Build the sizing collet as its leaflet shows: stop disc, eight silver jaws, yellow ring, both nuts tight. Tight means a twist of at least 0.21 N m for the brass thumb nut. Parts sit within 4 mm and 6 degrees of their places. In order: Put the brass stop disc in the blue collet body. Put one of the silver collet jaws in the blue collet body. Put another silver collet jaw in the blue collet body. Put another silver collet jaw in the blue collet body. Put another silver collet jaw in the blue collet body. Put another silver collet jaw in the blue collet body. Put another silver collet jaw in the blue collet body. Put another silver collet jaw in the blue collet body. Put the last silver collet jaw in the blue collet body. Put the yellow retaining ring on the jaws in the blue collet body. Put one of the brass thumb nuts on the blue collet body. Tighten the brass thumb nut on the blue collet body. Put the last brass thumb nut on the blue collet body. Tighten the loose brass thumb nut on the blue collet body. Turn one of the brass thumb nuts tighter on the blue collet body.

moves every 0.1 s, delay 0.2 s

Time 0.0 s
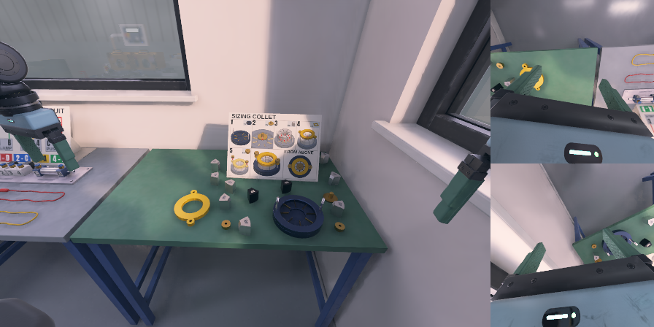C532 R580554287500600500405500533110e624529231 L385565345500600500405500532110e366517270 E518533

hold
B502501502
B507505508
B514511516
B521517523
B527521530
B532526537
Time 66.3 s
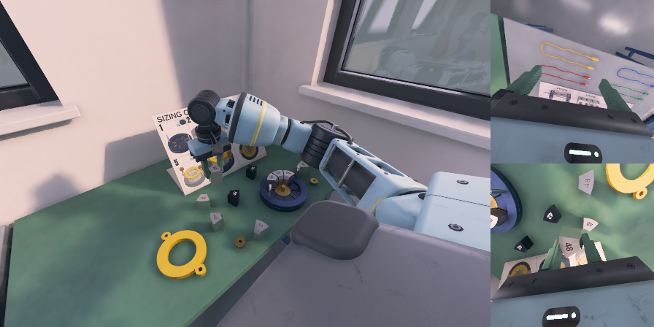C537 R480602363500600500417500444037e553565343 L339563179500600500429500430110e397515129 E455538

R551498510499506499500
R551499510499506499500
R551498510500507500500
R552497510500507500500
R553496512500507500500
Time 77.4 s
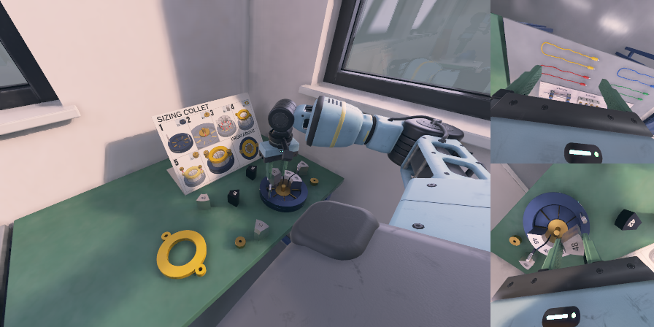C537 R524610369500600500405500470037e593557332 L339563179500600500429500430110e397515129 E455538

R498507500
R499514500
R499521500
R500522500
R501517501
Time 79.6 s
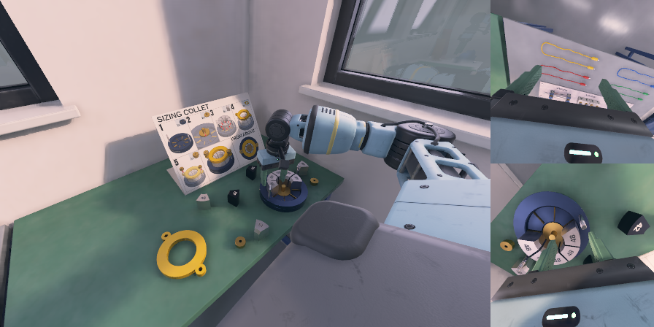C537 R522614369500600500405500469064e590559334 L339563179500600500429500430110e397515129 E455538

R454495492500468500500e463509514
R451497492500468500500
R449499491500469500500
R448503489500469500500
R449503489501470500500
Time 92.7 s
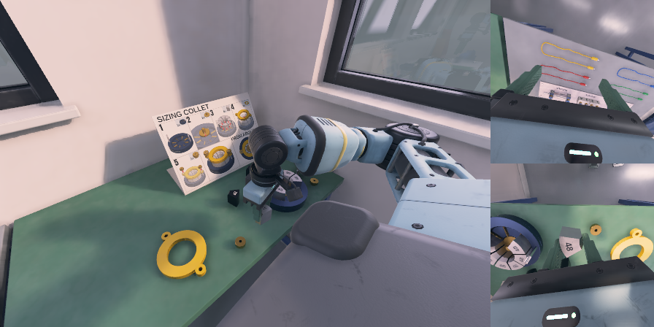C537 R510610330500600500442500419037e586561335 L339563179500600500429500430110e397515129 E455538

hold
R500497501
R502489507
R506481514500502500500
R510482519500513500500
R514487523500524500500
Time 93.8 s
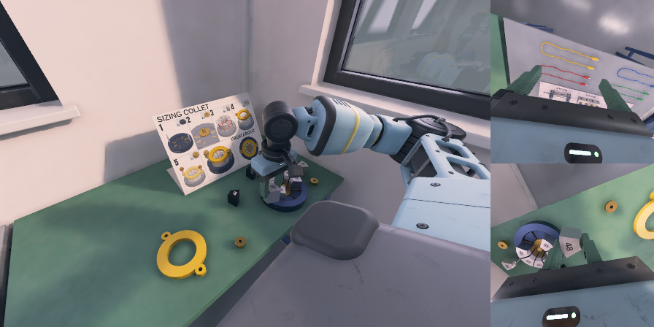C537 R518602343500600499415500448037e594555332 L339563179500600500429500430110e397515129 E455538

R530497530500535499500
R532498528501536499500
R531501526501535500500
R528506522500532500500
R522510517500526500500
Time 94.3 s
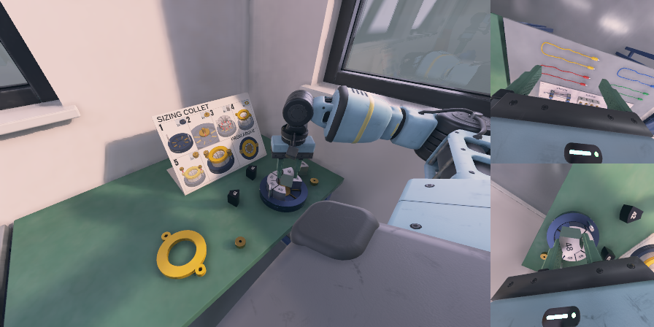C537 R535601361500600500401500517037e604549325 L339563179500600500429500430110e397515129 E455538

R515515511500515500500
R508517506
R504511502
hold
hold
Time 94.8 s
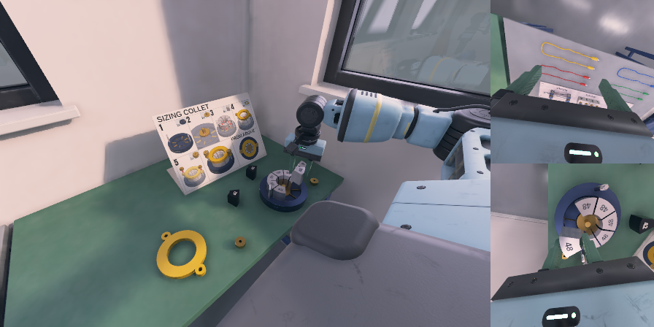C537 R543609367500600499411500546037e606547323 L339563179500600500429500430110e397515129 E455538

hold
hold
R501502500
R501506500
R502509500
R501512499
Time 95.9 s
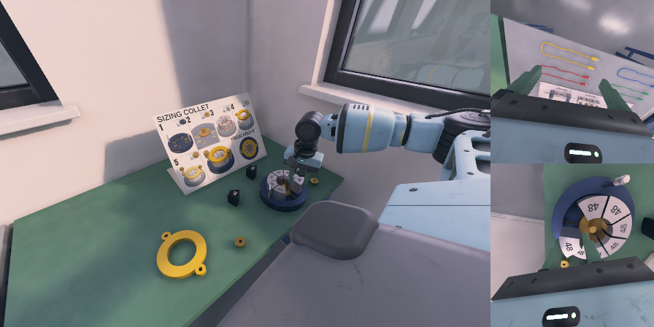C537 R544621368500600499411500546037e605549324 L339563179500600500429500430110e397515129 E455538

R499511500
R499506500
hold
hold
R500504499500500500515
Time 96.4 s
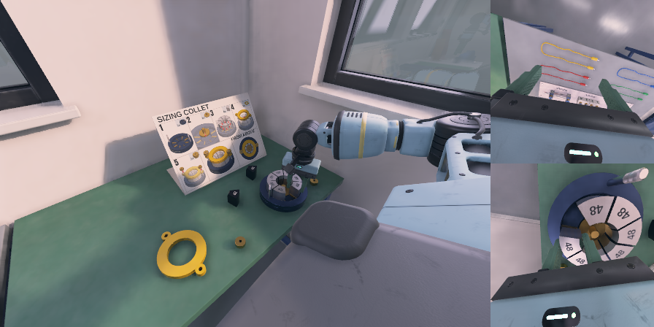C537 R544625368500600500411500546037e604550325 L339563179500600500429500430110e397515129 E455538

R500504499500500500512
R500503500
hold
R500500500
hold
hold
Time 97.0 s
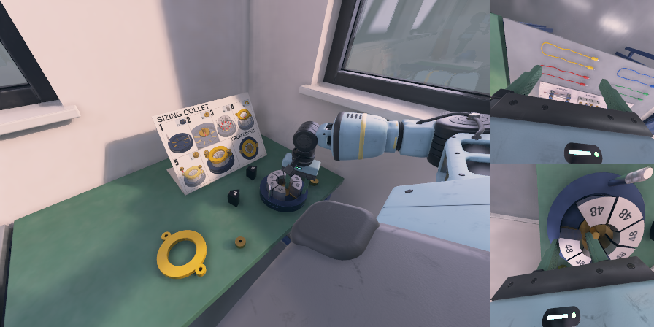C537 R544626368500600500411500546049e604551325 L339563179500600500429500430110e397515129 E455538

R499484500
R499468501500499500515
R500459505500496500500
R503461511500492500500
R507475523500486500500
R512492533500479499500
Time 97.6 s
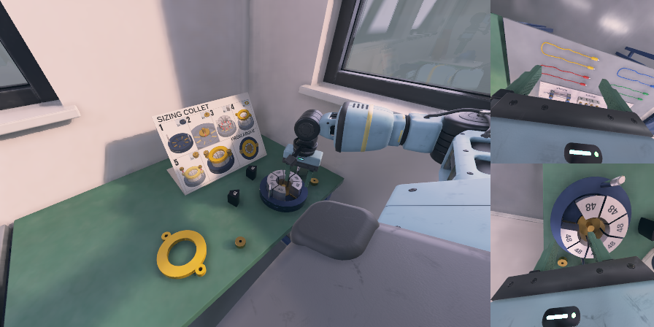C537 R544615369500600500410500543064e605548324 L339563179500600500429500430110e397515129 E455538

R515500538500471499500
R517500540500466500500
R519500541500462500500e485506512
R519504540500463500500e482507512
R516511536501470500500
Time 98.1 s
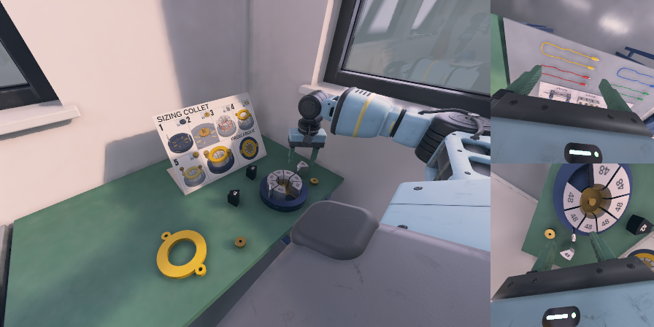C537 R551609387500600499400500495064e599552328 L339563179500600500429500430110e397515129 E455538

R512523528501479499500
R507525517501489500500
R504524507
R502515501
hold
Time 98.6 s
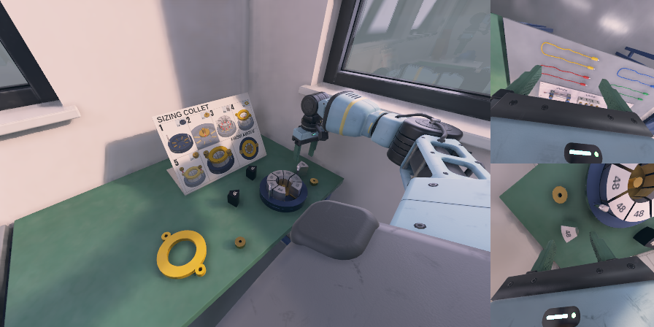C537 R558618402500600499410499456064e592558333 L339563179500600500429500430110e397515129 E455538

hold
hold
hold
R500511500
R500521500
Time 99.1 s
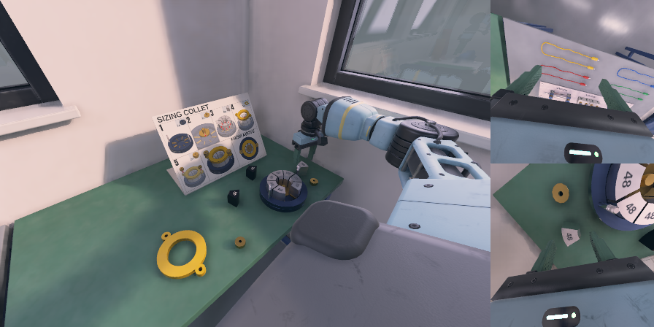C537 R558620402500600500410500456064e592558333 L339563179500600500429500430110e397515129 E455538

R499525499
R499521499
R500513499
hold
hold
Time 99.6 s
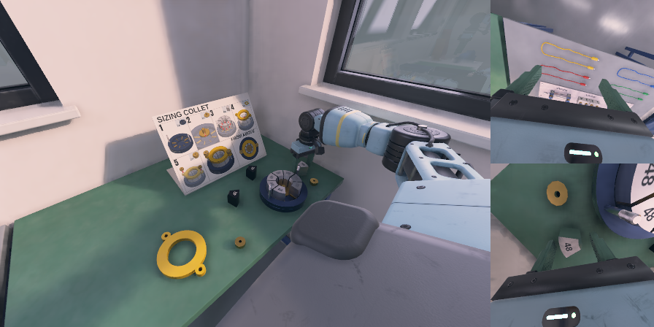C537 R558630401500600500410500456064e591561333 L339563179500600500429500430110e397515129 E455538

hold
hold
R499500500500500500460
R499500500500500500460
R500500500500500500460
R500500500500500500460
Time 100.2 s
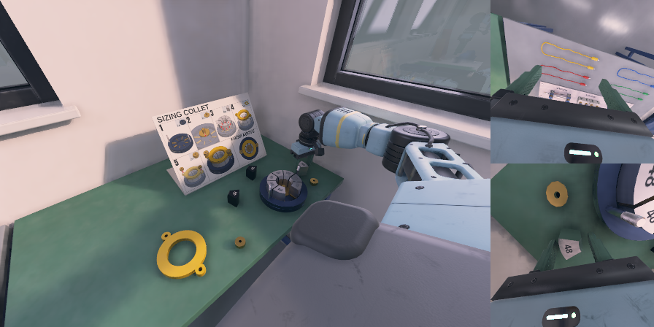C537 R558631401500600500410500456050e591561333 L339563179500600500429500430110e397515129 E455538

R500500500500500500490
R500500500500500500490
R500493500500500500490
R501482500
R501469501
R501460501
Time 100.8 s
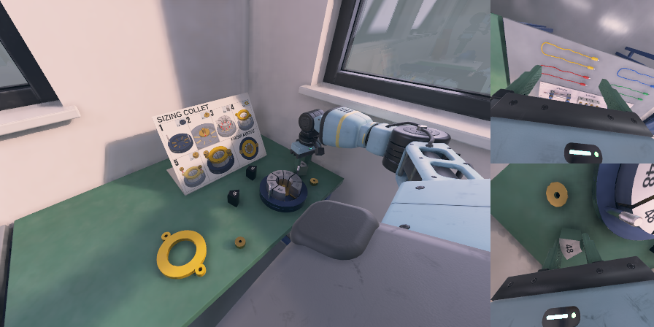C537 R558628401500600500410500456037e591560333 L339563179500600500429500430110e397515129 E455538

R500461501
R500469502
R499481501
R500492500
R500498500
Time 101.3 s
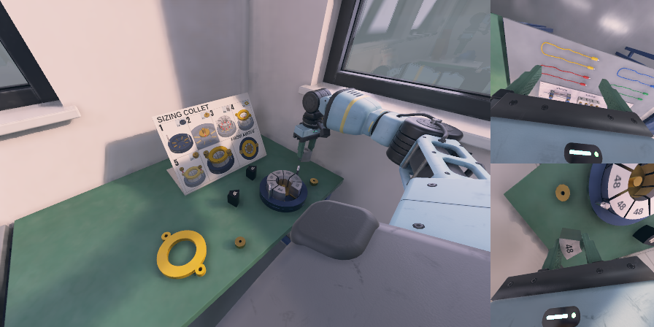C537 R558611402500600500410500456037e592556333 L339563179500600500429500430110e397515129 E455538

hold
hold
R498488494
R495480489500501499500
R492480485501510500500
R490487483500520500500
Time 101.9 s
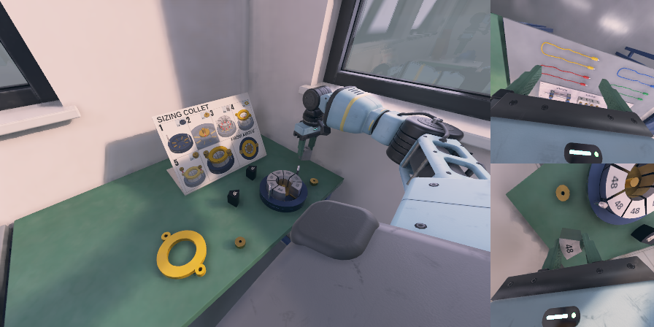C537 R558608400500600500410500456037e594555332 L339563179500600500429500430110e397515129 E455538

R490492480500529500500
R489494478500534500500
R488495476500536500500
R487496475500536501500
R486497473500537501500
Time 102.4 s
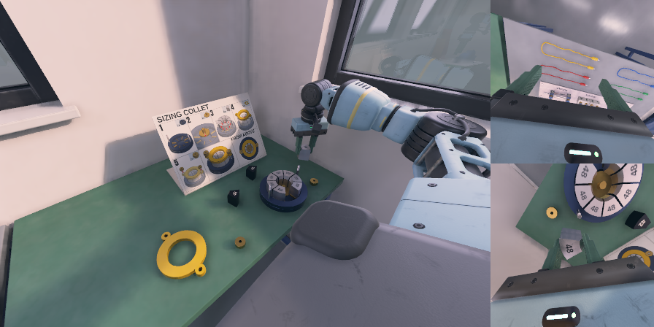C537 R552603390501600500400501501037e599552329 L339563179500600500429500430110e397515129 E455538

R486498471500537500500
R485499470500537500500
R485499471500537500500
R486501473499536501500
R487503475500536501500
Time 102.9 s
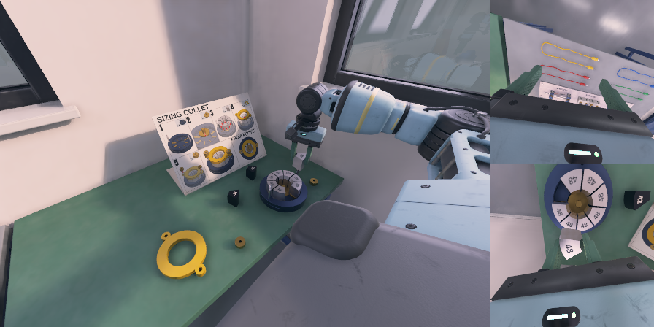C537 R544603376501600501423500564037e603549325 L339563179500600500429500430110e397515129 E455538

R489506478500531500500
R490510481500524500500
R493515486499514500500
R496517491
R498511495
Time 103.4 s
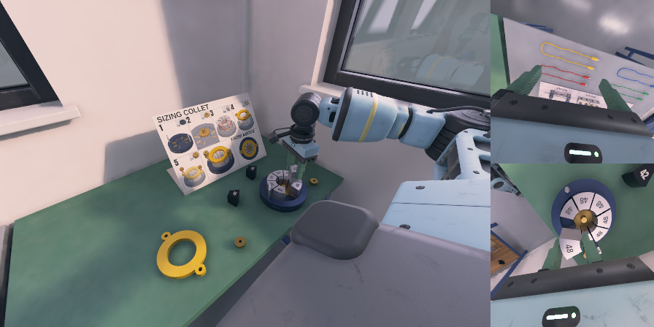C537 R538606364500600500465500594037e604549325 L339563179500600500429500430110e397515129 E455538

hold
hold
hold
hold
R500501499
R500504499
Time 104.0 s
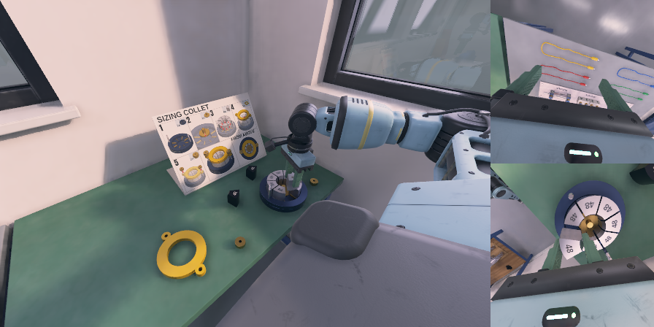C537 R537611362500600500469500595037e604549325 L339563179500600500429500430110e397515129 E455538

R501506499
R501508499
R501515499
R501521500
R501521500
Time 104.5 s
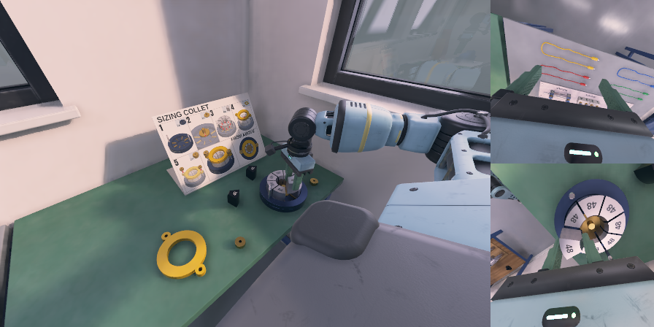C537 R537615362500600500469500595037e604549325 L339563179500600500429500430110e397515129 E455538

R500517500
R500514501
R500511500
R501507499
hold
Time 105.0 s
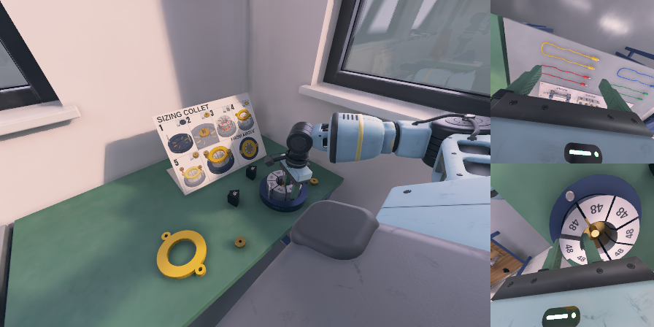C537 R538625362500600500469500595037e603552325 L339563179500600500429500430110e397515129 E455538

hold
R501500499500500500515
R501500499500500500512
hold
hold
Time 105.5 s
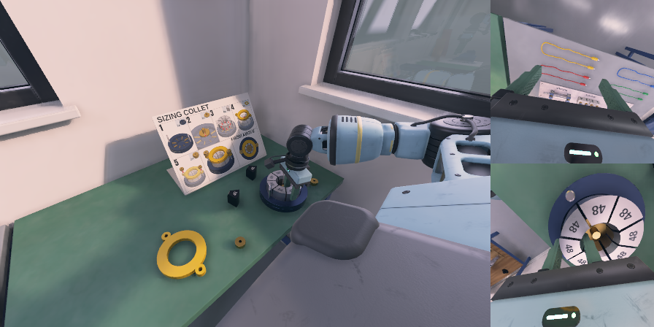C537 R538626362499600500469499595037e603552325 L339563179500600500429500430110e397515129 E455538

hold
hold
hold
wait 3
R499485501
R497470501500500500507
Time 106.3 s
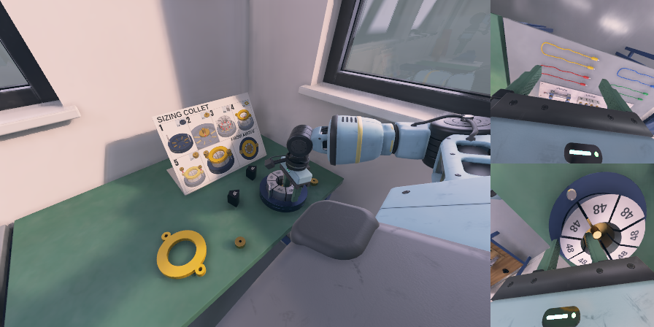C537 R538626362500600500469500595049e603552325 L339563179500600500429500430110e397515129 E455538

R491460495500497500500
R481459487500493500500
R469471479500484499500
R461488474500477499500
R457499471500475500500
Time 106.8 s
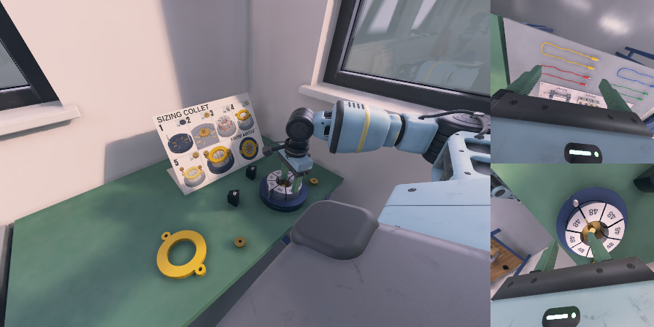C537 R532609359500600501462499592056e601552327 L339563179500600500429500430110e397515129 E455538

R455502469499475500500e467523518
R454503471499475500500e461522518
R452502473500475500500e453521518
R453502472500476500500
R454502468500476500500
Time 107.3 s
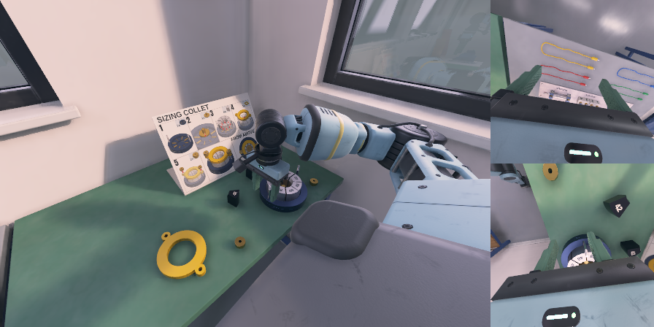C537 R510609345500600500427500569056e586562335 L339563179500600500429500430110e397515129 E455538

R454501467500475500500
R455500468500475500500e448507507
R454501469500475500500e448500505
R456504471500476500500e450502501
R462515474499479500500e458509496
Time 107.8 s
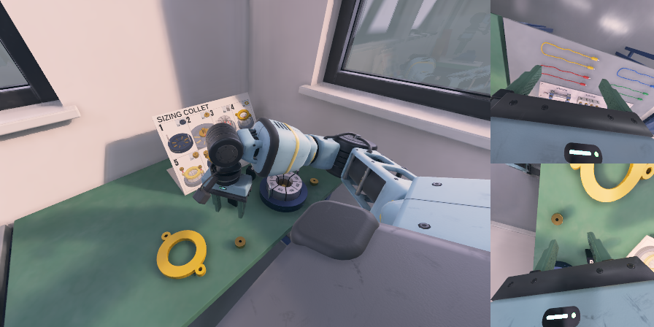C537 R483609327500600500403500524056e553570342 L339563179500600500429500430110e397515129 E455538

R469524480499483501500
R483527488500491501500
R495524496
R500514500
R501505501500500500500
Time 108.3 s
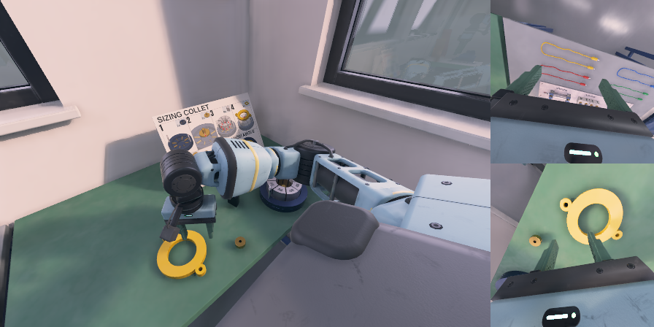C537 R467618317501600500400501495056e540575340 L339563179500600500429500430110e397515129 E455538

hold
hold
hold
R499510499
R499521499
R500526499
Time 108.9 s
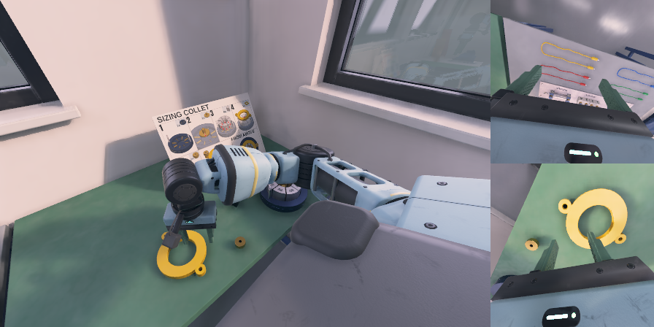C537 R467622317500600500400500495056e540577339 L339563179500600500429500430110e397515129 E455538

R501524500
R501523500
R501519501
R500511501
R500504501
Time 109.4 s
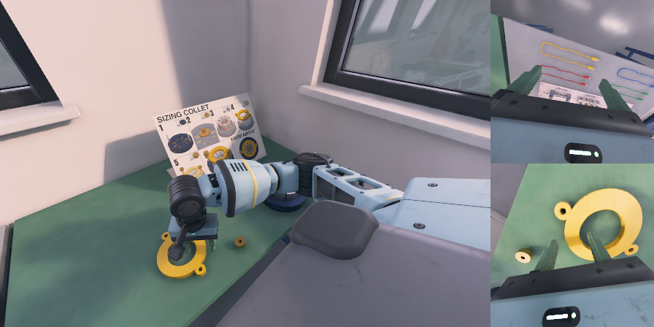C537 R467635317501600500400501495056e541583337 L339563179500600500429500430110e397515129 E455538

hold
hold
hold
R500500500500500500460
R500500500500500500460
R500500500500500500460
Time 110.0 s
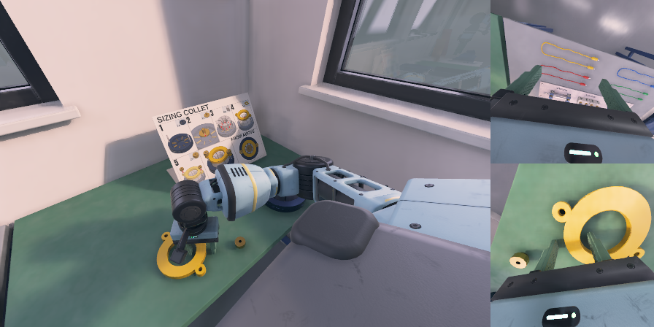C537 R467637317500600500400500495056e541583337 L339563179500600500429500430110e397515129 E455538

R500500500500500500462
hold
R500500500
R500492501
R501478502e500488505
R499463502e498482508
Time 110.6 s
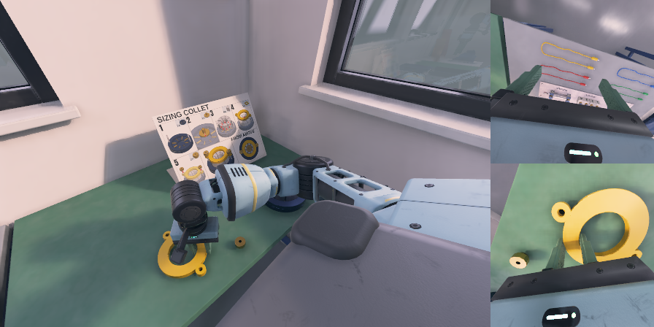C537 R467637317501600500400501495028e541583337 L339563179500600500429500430110e397515129 E455538

R498452500e496480507
R498455499e495482506
R499463499
R500479499
R499489499
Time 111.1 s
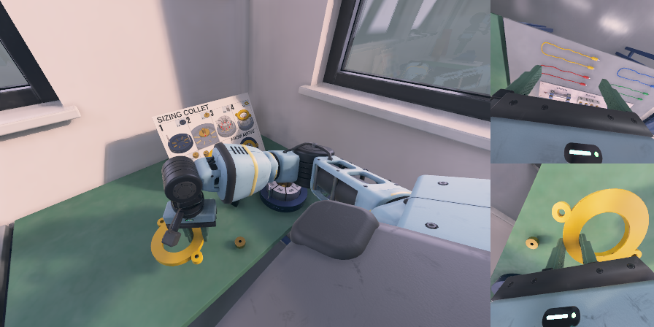C537 R467618317500600500400500495028e539575340 L339563179500600500429500430110e397515129 E455538

R500497499
R500499500
hold
hold
R504488505500500502500e508485505
R511477512499498502500e516476508
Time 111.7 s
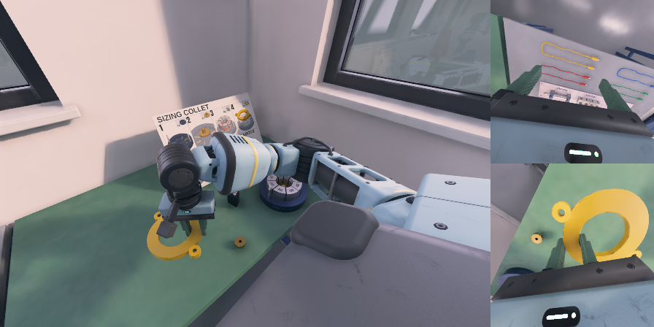C537 R467613317501600500400501495028e538573341 L339563179500600500429500430110e397515129 E455538

R523476523499489502500e528479507
R533485531500479501500e541486505
R537491537500476501500e545488502
R536496539500477500500e544490499
R536498539501478500500e541491496
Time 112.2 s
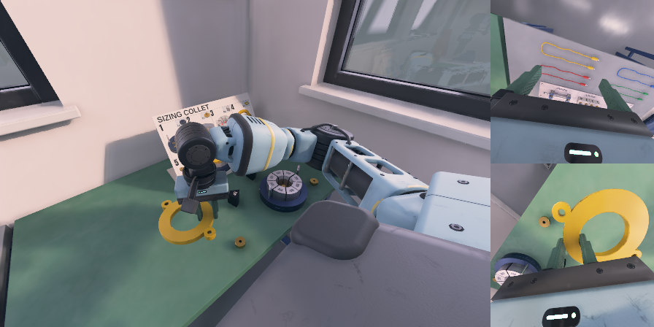C537 R476605326499600500402499479028e550564343 L339563179500600500429500430110e397515129 E455538

R536497538501479500500e540490494
R537498538500479501500
R537500536500479501500
R538501535500479500500
R538499536500479500500
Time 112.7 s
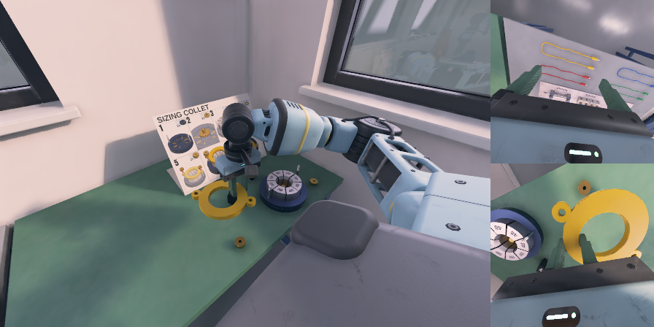C537 R496604346499600500419499441028e573560341 L339563179500600500429500430110e397515129 E455538

R538499537500478500500
R537500537500478500500
R537499537500479500500
R536498536500479501500
R536499538500476501500
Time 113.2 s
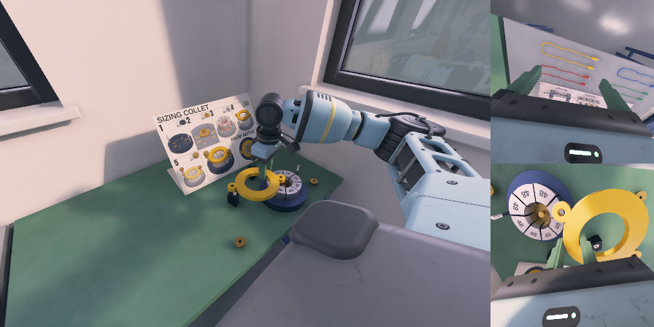C537 R519605368500600500453500412028e589555335 L339563179500600500429500430110e397515129 E455538

R533501537500476500500
R524506528500484500500
R514511516
R506508507
R502502501500500500500
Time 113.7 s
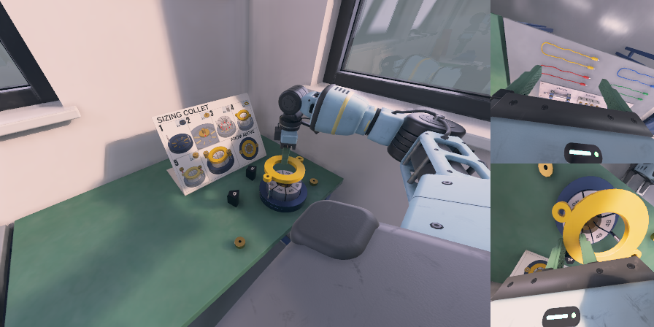C537 R535607385499600500486500401028e592555333 L339563179500600500429500430110e397515129 E455538

hold
hold
hold
R498502499499499500500
R498506498499497500500
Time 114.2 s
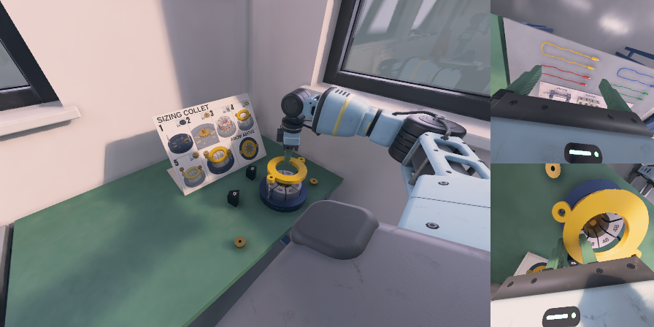C537 R536608386499600500486500401028e593555333 L339563179500600500429500430110e397515129 E455538

R498509498499497499500
R499510498
R499513499
R500515499
R500516500
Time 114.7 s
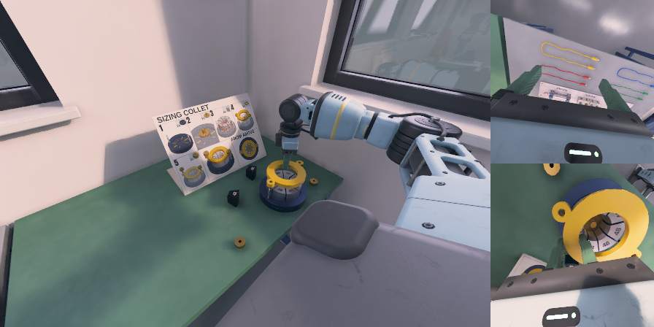C537 R536614386500600500489500401028e592556333 L339563179500600500429500430110e397515129 E455538

R501515499
R501509499
R501503499
R501499500499500500500
hold
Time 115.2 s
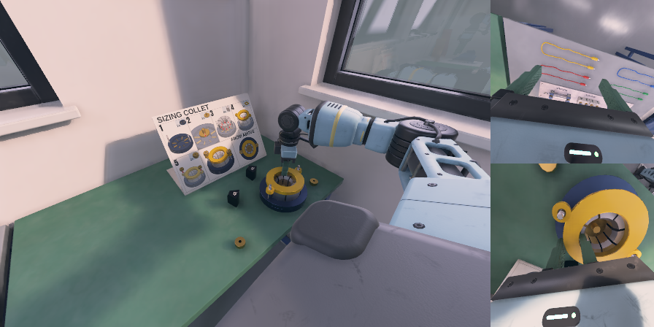C537 R536620386500600500489500401028e592558333 L339563179500600500429500430110e397515129 E455538

hold
R501500499500500500514
hold
hold
hold
hold
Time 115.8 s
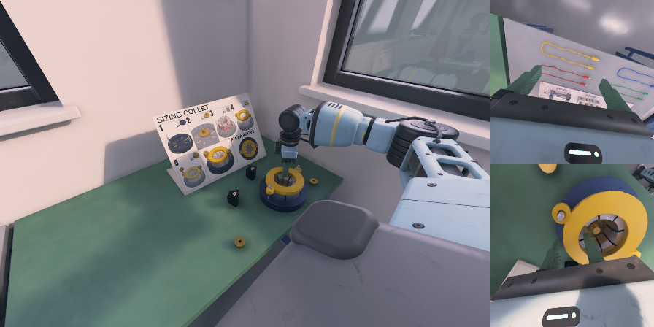C537 R536620385500600500489500401042e592558333 L339563179500600500429500430110e397515129 E455538

hold
hold
R499488500
R498476501500499500518
R494474503500496500500
R489481505500492500500
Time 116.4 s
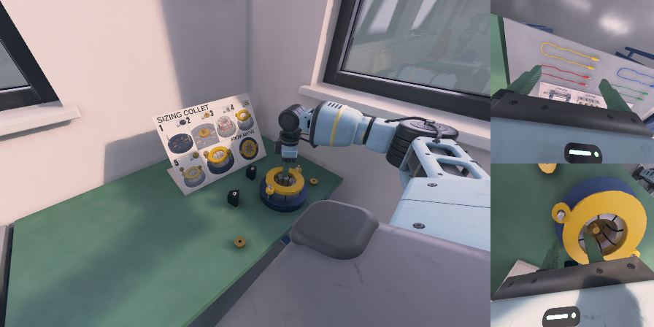C537 R536617385500600500490499401043e592557333 L339563179500600500429500430110e397515129 E455538

R486489506500481500500
R484494507500471500500e485500508
R484497507500466500500
R483497507500466500500
R483499507500468500500
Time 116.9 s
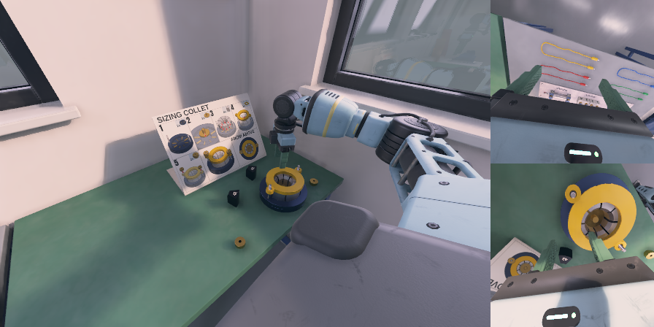C537 R529609388500600499523499403060e585557337 L339563179500600500429500430110e397515129 E455538

R483500508501471500500
R489500505501482500500
hold
hold
hold
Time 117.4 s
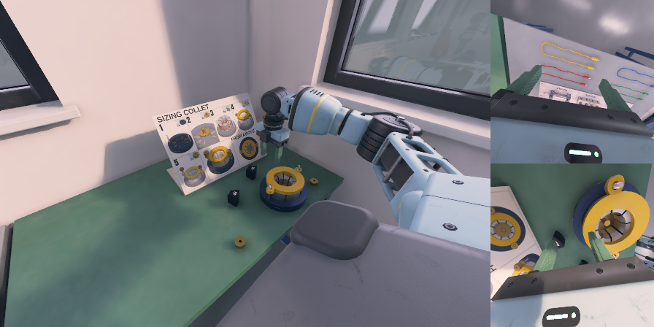C537 R522609391500600500564500423060e579558339 L339563179500600500429500430110e397515129 E455538

hold
B501500496
B502501482
B503502464
B505502449
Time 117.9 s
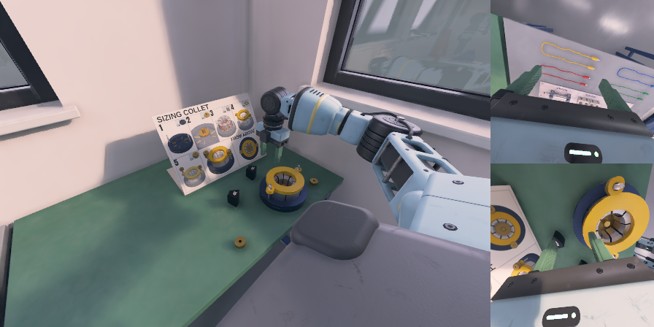C537 R522609392500600500564500423060e579558339 L339563179500600500429500430110e397515129 E455538

B507503440
B507503440
B506503445
B504502458
B502501475
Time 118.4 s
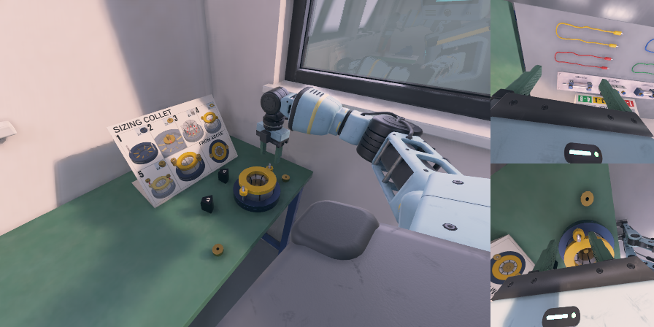C537 R522609391500600500564500423060e581558338 L339563179500600500429500430110e396515131 E455538

hold
hold
hold
hold
hold
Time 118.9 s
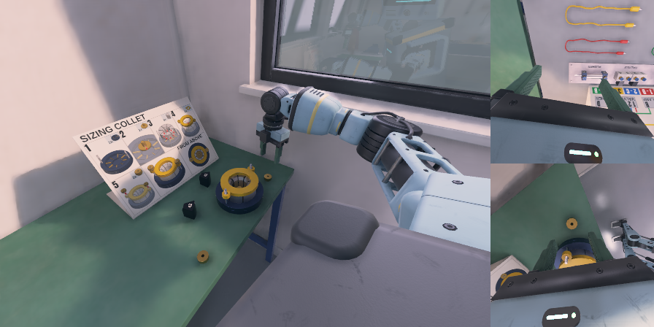C537 R522609391500600500564500423060e579558339 L339563179500600500429500430110e397515129 E455538

R501510500
R501521500
R502530500
R501532500
R501528500
